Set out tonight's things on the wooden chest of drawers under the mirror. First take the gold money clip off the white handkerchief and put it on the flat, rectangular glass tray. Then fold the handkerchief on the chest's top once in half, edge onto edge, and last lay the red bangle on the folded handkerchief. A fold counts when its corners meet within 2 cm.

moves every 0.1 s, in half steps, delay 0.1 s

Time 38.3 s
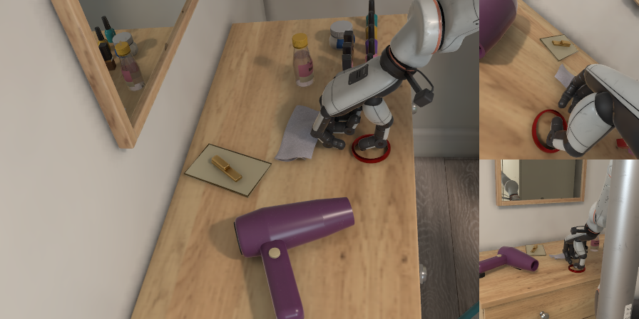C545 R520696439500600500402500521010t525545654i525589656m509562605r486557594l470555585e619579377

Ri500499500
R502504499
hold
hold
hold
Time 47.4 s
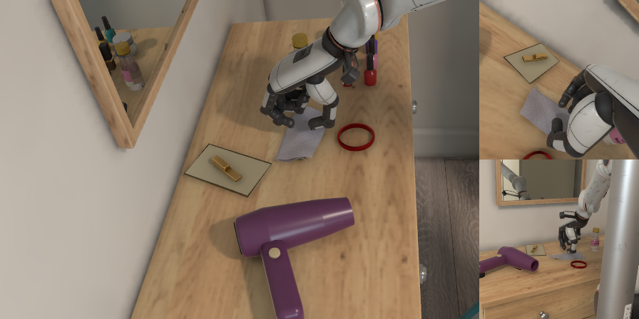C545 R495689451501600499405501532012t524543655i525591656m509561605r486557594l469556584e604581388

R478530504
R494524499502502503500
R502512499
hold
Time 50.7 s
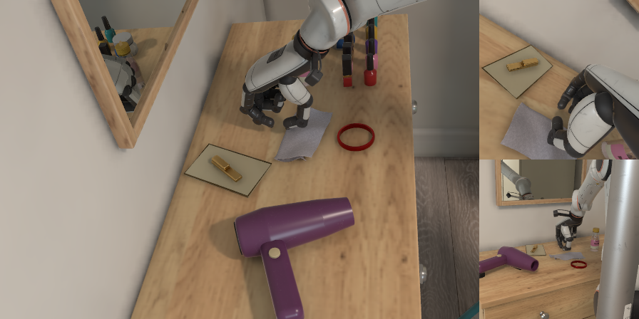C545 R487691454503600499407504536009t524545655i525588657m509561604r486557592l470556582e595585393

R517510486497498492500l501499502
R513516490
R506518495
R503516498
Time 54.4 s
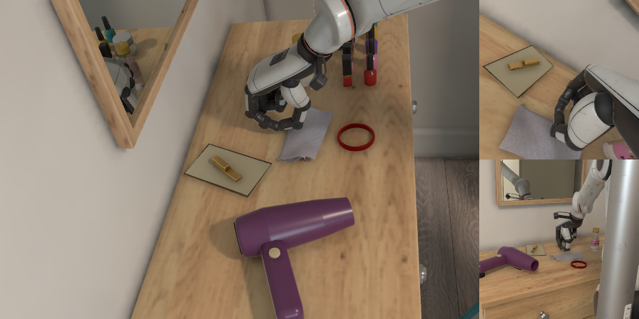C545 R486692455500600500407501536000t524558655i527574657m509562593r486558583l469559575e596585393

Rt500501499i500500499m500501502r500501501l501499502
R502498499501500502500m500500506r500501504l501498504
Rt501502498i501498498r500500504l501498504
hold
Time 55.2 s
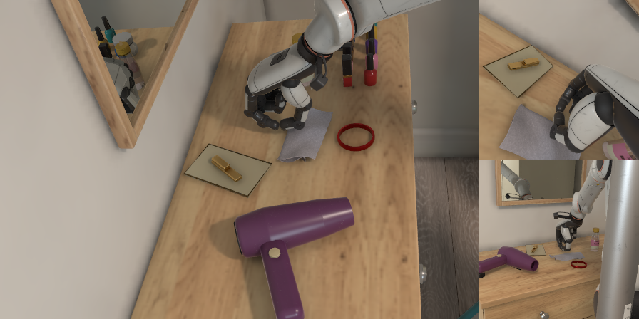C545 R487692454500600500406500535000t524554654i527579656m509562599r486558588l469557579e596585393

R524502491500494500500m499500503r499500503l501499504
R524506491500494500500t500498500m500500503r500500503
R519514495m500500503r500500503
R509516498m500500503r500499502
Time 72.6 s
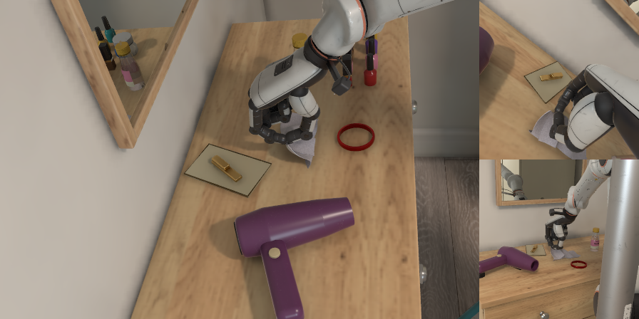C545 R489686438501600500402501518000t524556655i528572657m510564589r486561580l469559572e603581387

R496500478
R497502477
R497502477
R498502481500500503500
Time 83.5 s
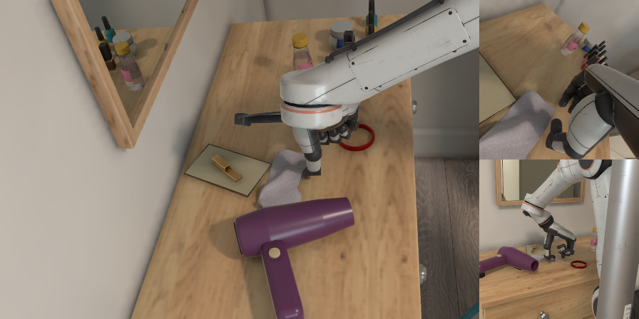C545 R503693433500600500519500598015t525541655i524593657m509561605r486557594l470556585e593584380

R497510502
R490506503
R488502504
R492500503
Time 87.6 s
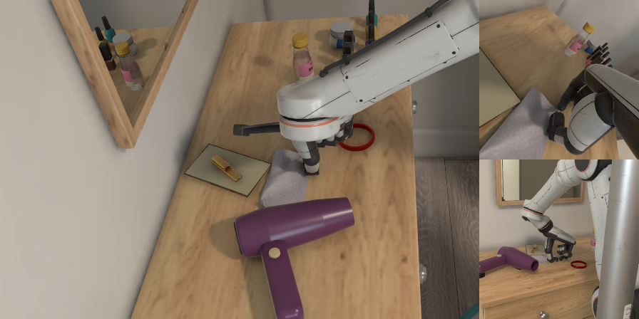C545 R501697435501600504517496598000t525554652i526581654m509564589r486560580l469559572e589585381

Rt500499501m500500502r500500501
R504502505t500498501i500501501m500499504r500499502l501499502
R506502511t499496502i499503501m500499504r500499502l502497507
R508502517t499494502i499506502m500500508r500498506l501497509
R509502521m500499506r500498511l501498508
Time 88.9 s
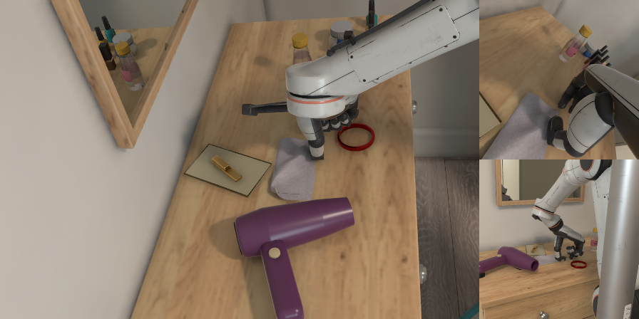C545 R505697446501600503517497598008t524545655i525588657m509562603r486557594l470555585e591585384

R506504508t500501501i500499500
hold
hold
R512496499i500499499
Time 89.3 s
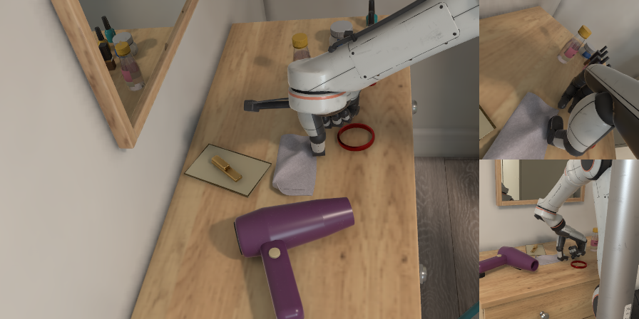C545 R505697448501600503517497598006t524547655i525587657m509561605r486557594l470555585e591585384

R519486498
R521480501i500499500
R519476505
R517478512t500500499
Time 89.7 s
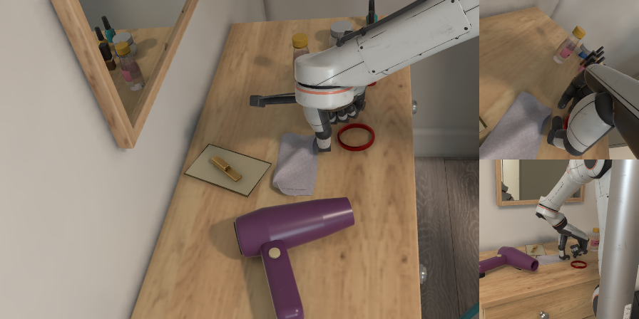C545 R508694448501600504517496598006t524547656i525587656m509561605r486557594l470555585e595583383

R512478516
R511478517
R510480513
R508488507
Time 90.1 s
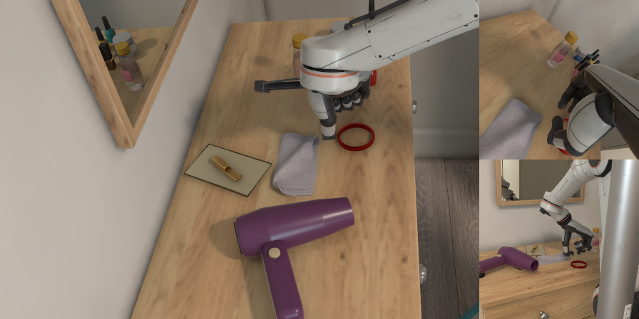C545 R511689451501600504517496598006t524547655i525587657m509561605r486557594l470555585e598582383

hold
hold
R500500500
R499500498t500497500i500502500
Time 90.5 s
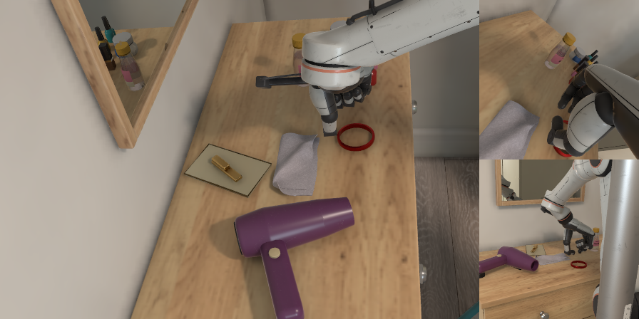C545 R512688452501600504517496598006t524547655i525587657m509561605r486557594l470555585e599582383

R498498491500496500500t500496500i500504500
R495498481500488500500
R488498469498482501500
R483498460498476501500
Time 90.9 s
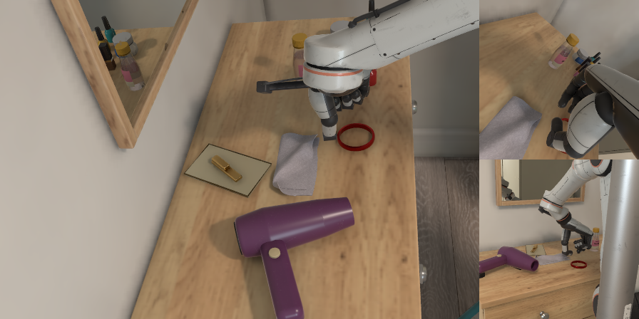C545 R511688449501600504511496599012t524543655i525591657m509562605r486557594l470555585e600582382

R480498452498470501500
R479498448497468500500
R476498447497468500500
R476498447497466500500
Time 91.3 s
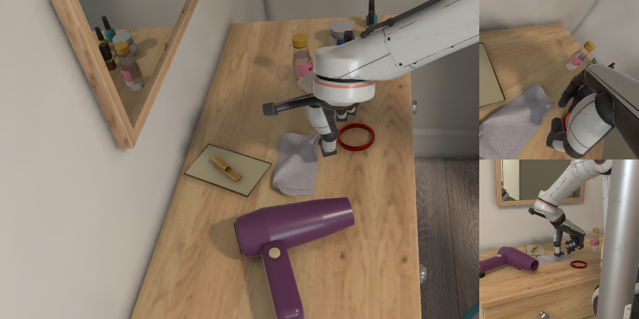C545 R506688438501600503489498599012t524543655i525591657m509562605r486557594l470555585e604581379

R481498454496466501500
R485498458497466502500
R483504452497468502500
R478510443498468501500
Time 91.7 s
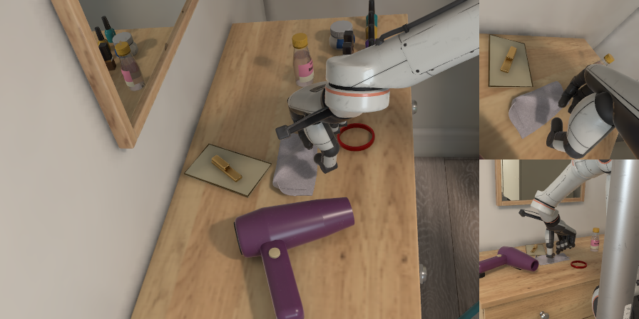C545 R502688428500600501464499593012t524543655i525591657m509562605r486557594l470555585e608580377

R479514440498470501500
R482516448498476501500
R489512463498482501500
R494508479497488500500
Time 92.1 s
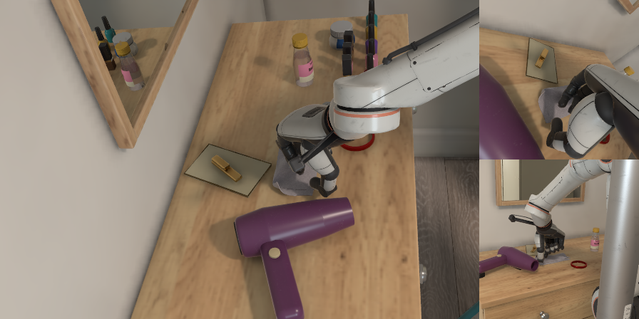C545 R497692416500600501446499584012t524543655i525591657m509562605r486557594l470555585e610579376

R499504493
hold
R503498500498500501500
hold
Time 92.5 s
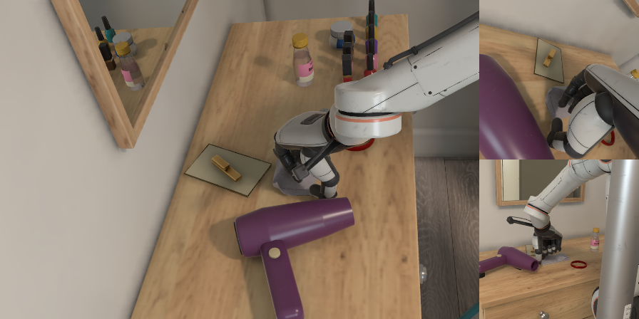C545 R497693414501600500443500582012t524543655i525591657m509562605r486557594l470555585e610579376

R501500502501500502500
R501504507505500503500
R502508509508500507500
R503512508
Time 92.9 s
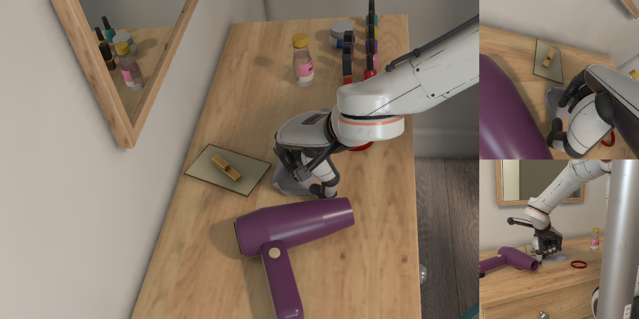C545 R496693415499600503443497582012t524543655i525591657m509562605r486557594l470555585e610579376

R502514503
R501508502
hold
hold
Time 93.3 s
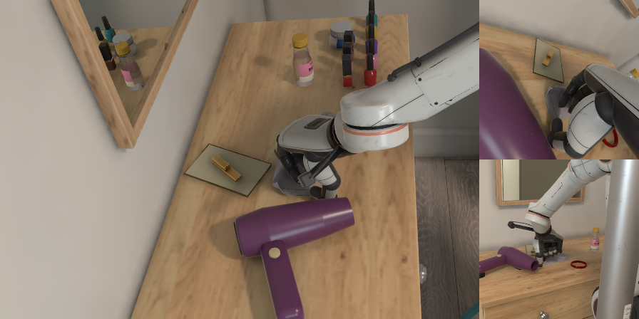C545 R497696415497600504443495582012t524543655i525591657m509562605r486557594l470555585e609579376

hold
R501502502
hold
R502502499
R502502499
hold
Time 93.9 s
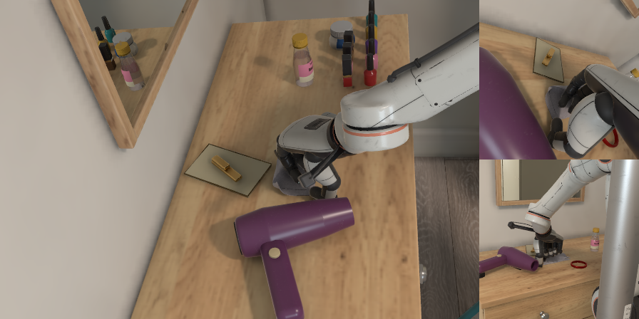C545 R497696416497600504443495582012t524543655i525591657m509562605r486557594l470555585e609579376

R501504502t500501500i500498500
R503504500
R503502498t500503500i500497500
Ri500498499l500500499
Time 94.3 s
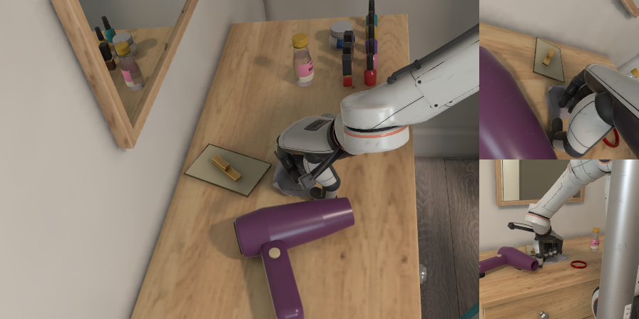C545 R496696416497600504443495582011t524543654i525590657m509562605r486557594l470555585e609579376

R503502498t500504498i500497498m500500497r500501497l500501497
R505502496500500500500t501506498i501495498m500499495r500500496l501500496
Rr500500496l501501496
R503500498m500500495r500500496l501501496
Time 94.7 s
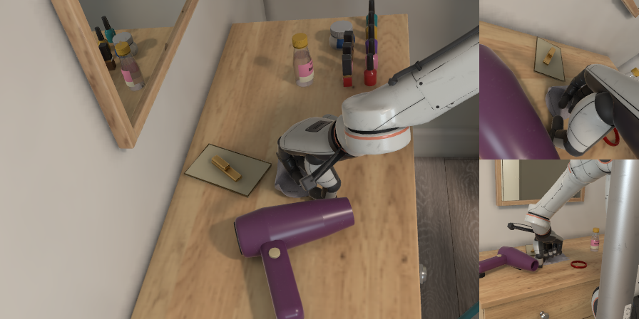C545 R497697415497600504443495582004t525548653i525586655m509561602r486557591l470556582e609579376

Rt500502500i500498500m500500495r500500496l501501496
R502500499t500502500i500498500m500500496r500501496
Rt500503500i500497500m500500496r500501496l500501497
Rm500500496r499501496l500501497
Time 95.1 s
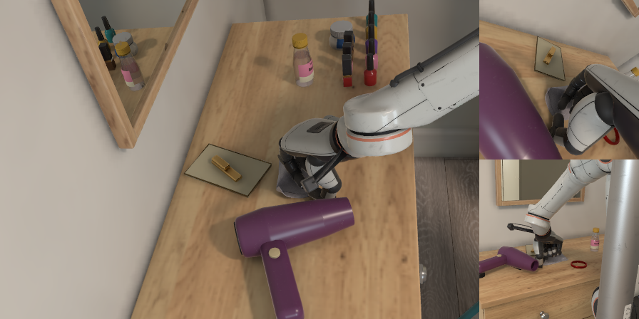C545 R497697415497600504443495582000t525552653i526583654m509561596r486557587l470557578e609579376

Ri500499501m500500496r499501496l500501497
Rt500500501m500502498l500501498
R501488502i500501501m500502500r500502500l500500501
R503474500i500501501m500501503r500501502
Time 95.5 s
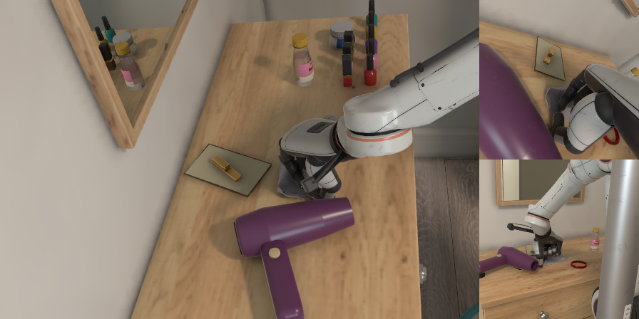C545 R497697414497600504443495582000t525554653i526581655m509562591r486558581l469558574e609579376

R502462503t499498501i499502501m500500504r500499502l501499502
R505460509t499495501i499504501m500499508r500499506l500499502
R510468515500498500500t499492501i499506501m500496507r500499505l501498508
R512480521500492500500m500497506r500499504
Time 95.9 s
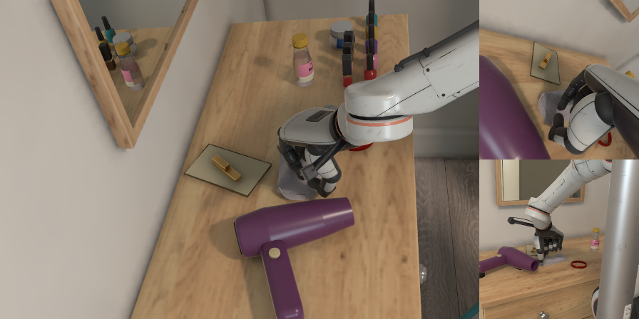C545 R498690415497600504443495582000t525551654i525584656m509562596r486558585l469557576e613579375

R518490532499484498500t500496500m500500503r500500503
R525496544498476497500i500501500m500501502r500500503l500500502
R528496552499474498500m500501502r500500503l500500502
R528496555499476498500m499501502r500500503
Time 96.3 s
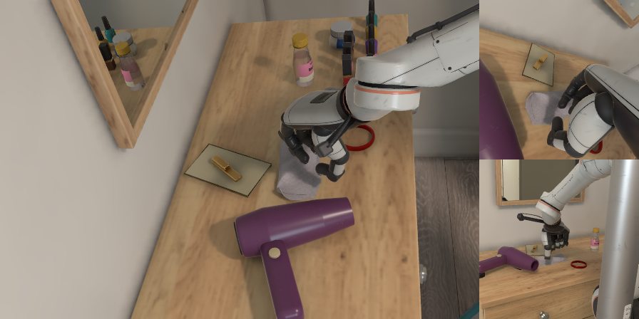C545 R501688422498600503434497575008t524545655i525588657m509560602r486558590l470556583e618579375

R528496555499476498500m499501502r500500503
R528498552500478500500m500501502
R527498547500480500500
R526496546499482498500m500501501
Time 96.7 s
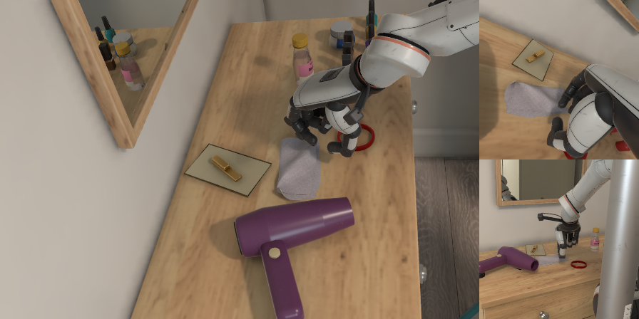C545 R507687433498600501421498561009t524545655i525589657m509561605r486557594l470556585e620578375

R523496545499482498500
R522498544500480497500
R522500541500480497500
R520498535500484500500
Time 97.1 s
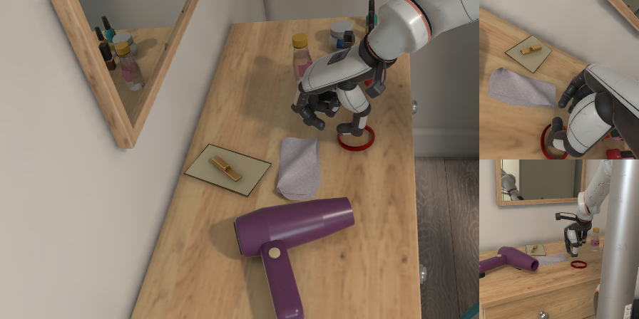C545 R512687443500600500413500549009t524545655i525589657m509562605r486557594l470556585e619579377

R515498526500490500500
R507498512500494500500
R502500503
hold
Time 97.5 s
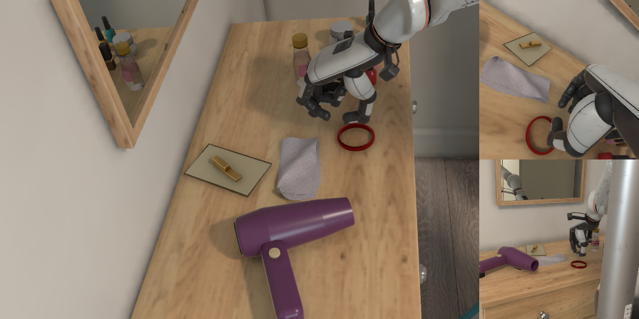C545 R514687449500600500409500541009t524545655i525589657m509562605r486557594l470556585e617579379

hold
R502510499
R503522500
R503532500
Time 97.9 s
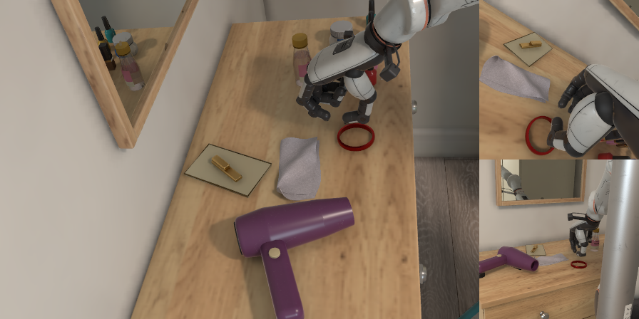C545 R514687449500600500409500541009t524545655i525589657m509562605r486557594l470556585e617579379

R503536500
R502530499
R502520499
hold
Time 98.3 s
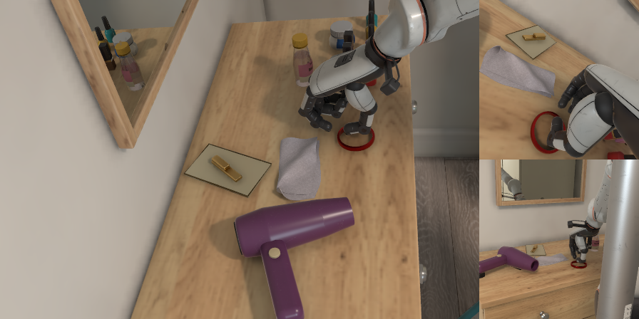C545 R515695449500600500409500541009t524545655i525589657m509562605r486557594l470556585e615579381

R503502500
hold
hold
hold
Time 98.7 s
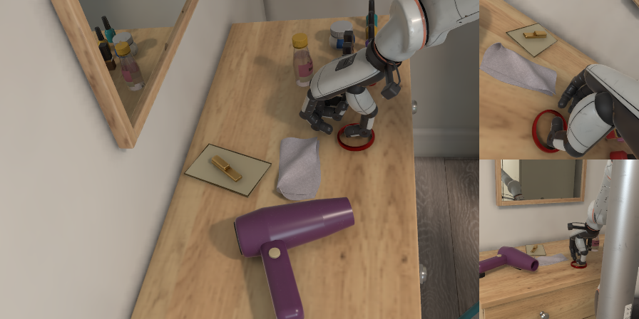C545 R515696449500600500409500541009t524545655i525589657m509562605r486557594l470556585e614579382

R502502499
hold
R500504500
R500504500
hold
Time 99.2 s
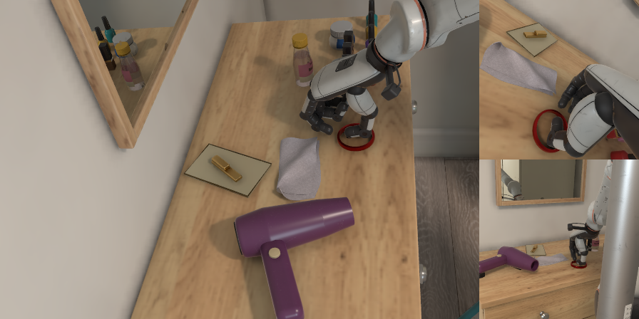C545 R515697449500600500409500541009t524545655i525589656m509562605r486557594l470556585e614579382

R502504499
hold
Rt500503500i500498501
Rt500505500i500496501
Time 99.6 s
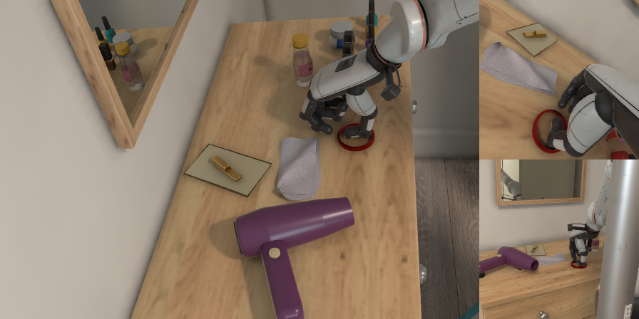C545 R515697449499600500409499541009t524545655i525588656m509562605r486557594l470556585e614579382

hold
Rt500503500i500496500
Rt500503500i500496500
Ri500496501
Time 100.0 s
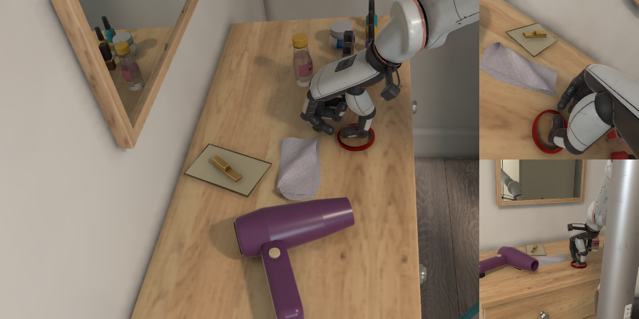C545 R515697449499600500409499541002t524549655i525584656m509562605r486557594l470556585e614579382

Rt500503500i500496501
Rt500503500i500496501
Rt500504500i500496501
Rt500504500i500496501
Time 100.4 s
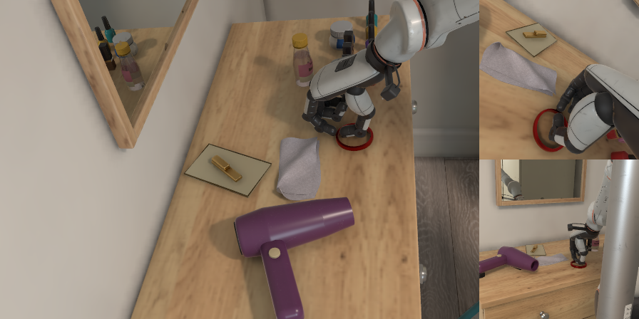C545 R515697449499600500409499541000t524553655i526579656m509562605r486557594l470556585e614579382

Rt500504500i500496501
R503504498t500500499i500499499r500500499
Rt501502498i501497498m500500497r500500497l501500498
R503504498t501504497i501495497m500499495r500500496l501500496
Rm500500495r500500496
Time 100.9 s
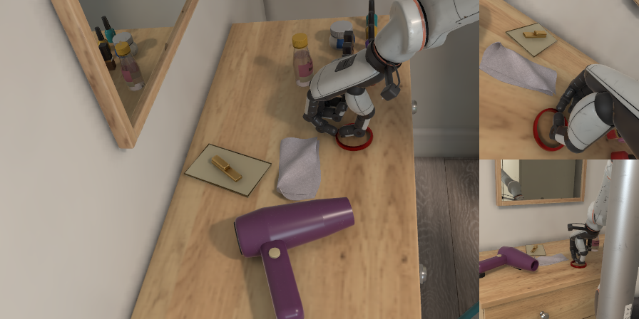C545 R515697449500600500409500541000t524555654i526577656m509562605r486557593l470556584e614579382

Rt501505497m500500495r500500496l501501496
R502502499t501505498m500500495r500500496l501501496
Rm500500496r500500496
Rt500505498m500500496r499501496l500501497
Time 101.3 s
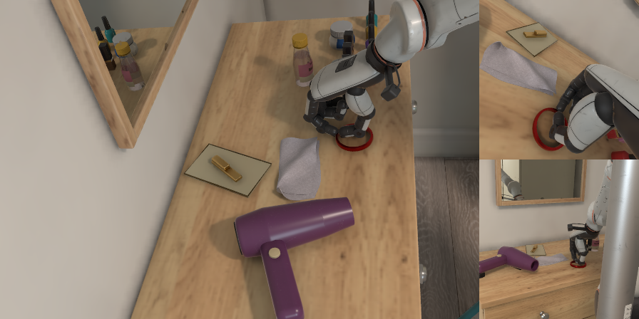C545 R515697449500600500409500541000t525555654i526577656m509562598r486557587l470557579e614579382

Rm500500496r499501496l500501497
Rm500500496r500501496l500501497
R502500499m500501496r500501497l500501497
R502488499
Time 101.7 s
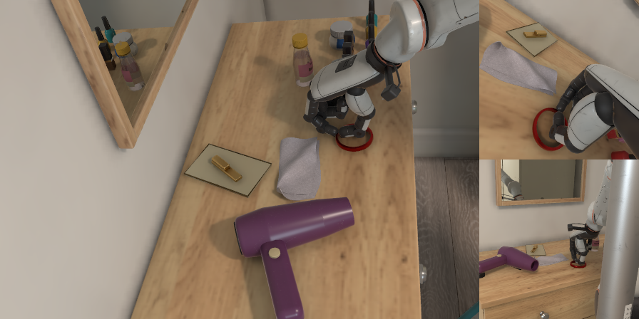C545 R515697449500600500409500541000t525555654i526577656m509562592r486558582l470558575e614579382

R502470499m500502498r499502498l500501498
R500454500
R499450498500502500500
R484458492500508500500
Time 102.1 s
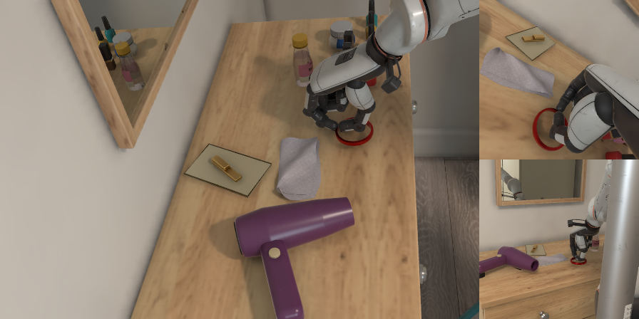C545 R515691449500600500409500541000t524555654i526577656m509564589r486560580l469559572e616579380

R468468485500514500500
R461484480499520498500
R457494478500524500500
R457498478500526500500
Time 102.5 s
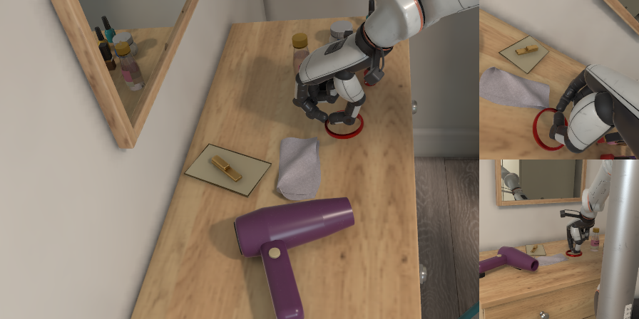C545 R509685446500600500413500550000t524555654i526577656m509564589r486560580l469559572e617579378

R456498476500526500500
R453498476500526500500
R450500476501530502500
R450500476501532502500
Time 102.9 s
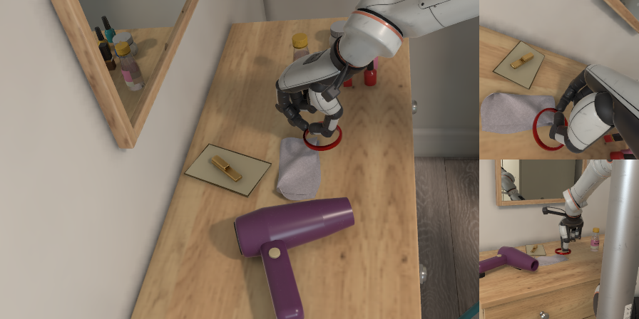C545 R499685441500600499425501566000t524555654i526577656m509564589r486560580l469559572e612579380

R453504476501530502500
R458512479500520500500
R473522485500510500500
R489526493
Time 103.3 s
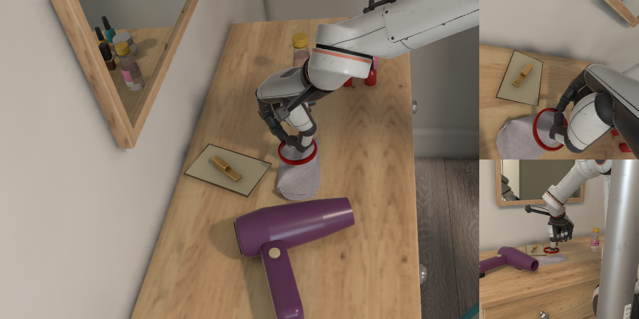C545 R489686436500600500440500580000t524555654i526577656m509564589r486560580l469559572e603581381

R500526500
R503522500
R503520500
R503520500
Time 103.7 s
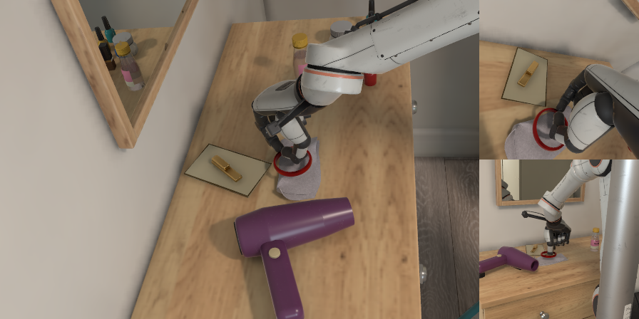C545 R488692435500600500441500581000t524555654i526577656m509564589r486560580l469559572e599582382

R503514500
R502506499
hold
hold
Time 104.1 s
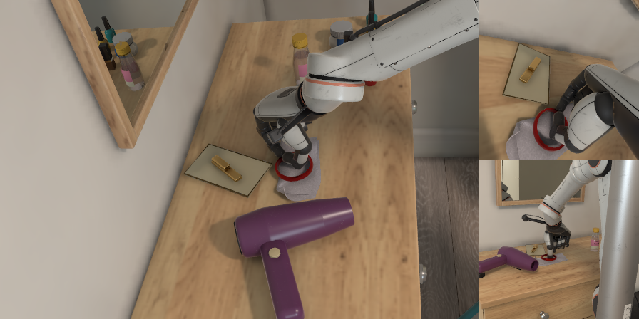C545 R488695435500600500441500581000t524555654i526577656m509564589r486560580l469559572e598582382

Rt501503499i501497499r500502499
R507498499t500502499i500498499m500500502r500501501l501499501
R512500499m500499504r500500503l501499503
R513502497m500499504r500499503l501499503
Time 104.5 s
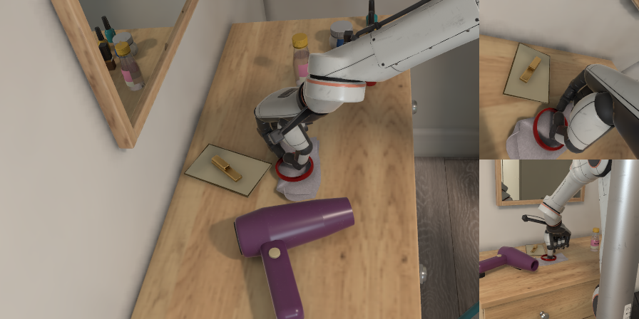C545 R488695435500600500441500581000t524555654i526577656m509564590r486561580l469559573e598582382

Rm500499503r500499503
hold
hold
Rt500501499i500499499m500500502r500499501l501499502
Rt500497500i500503500m500499504r500498504
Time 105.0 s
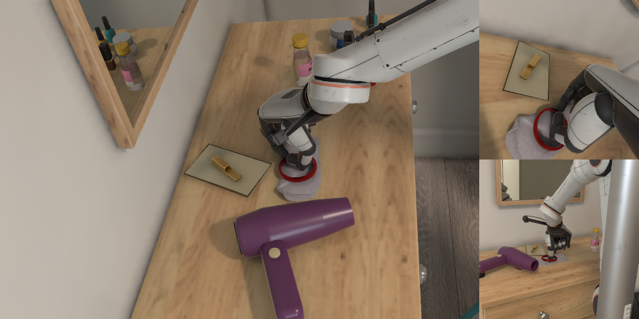C545 R489696435500600500441500581000t524555654i526577656m509562594r486559584l469558575e599582382

Rt500493501i499507501m500497506r500497505l501496505
Rt500492501i499508500m499500509r500497505l501497505
Ri499506500r500498504
Rm500502505r500500503l500500502
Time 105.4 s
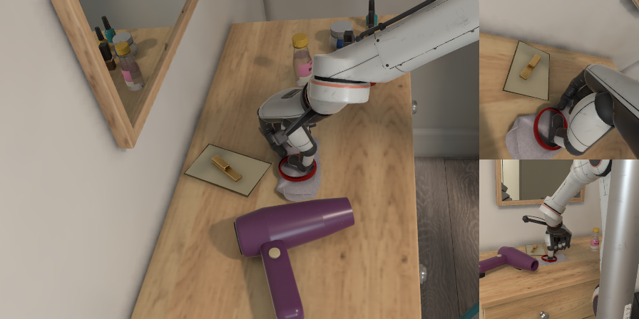C545 R489696435500600500441500581002t524549655i525584657m509560601r486556589l470554580e599582382

Rr500501502l500501502
Rr500501502
Rr500501502l500501502
hold
hold
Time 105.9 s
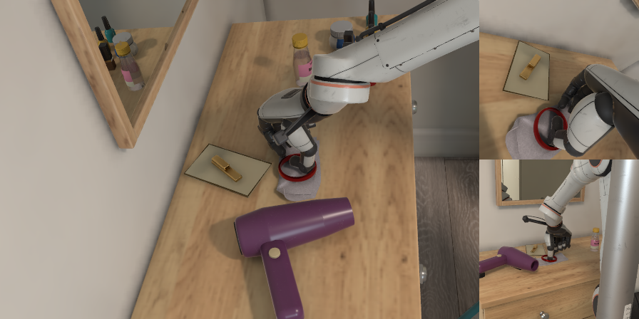C545 R489696435500600500441500581007t524546655i525587657m509562605r486557593l470555584e599582382

R503480500t500494500i499505500
R504460502t500489500i499510500
R510440510i499509500
R522432518500498500500
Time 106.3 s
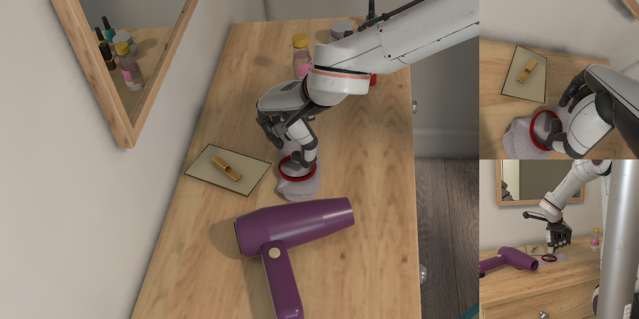C545 R489691435500600500441500581015t524541655i524592657m509562606r486557594l470555585e601581381

R530434525500488500500
R535444531500476500500
R542450541500470500500
R549448546500470500500
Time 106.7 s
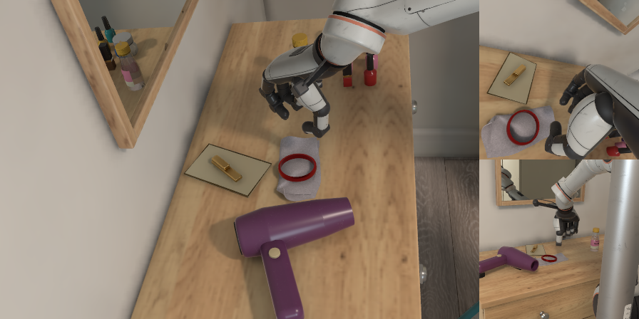C545 R496677441500600500432499573023t524536655i524597657m509562606r486557594l470555585e610579379

R550446544499472498500
R547448544499476498500
R538460536500480500500
R529472523500486500500
